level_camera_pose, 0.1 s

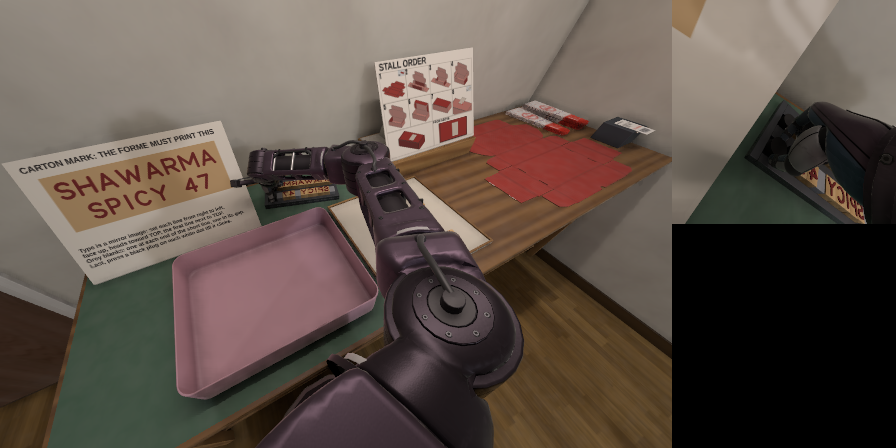R -209 490 551, 0 100 0, -19 0 98, 11, tips 13 23 104, 13 56 105, 5 38 53, -8 36 47, -18 35 43. Base. Head -49 49. Camera 522, 0 75 66, 100 0 0
R448623388500600500481500598011t500500500i500500500m500500500r500500500l500500500 B500500500 E500500

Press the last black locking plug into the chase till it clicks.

R448622388500600500481500598011t500498500i501502500r500499501l500499501 E501500
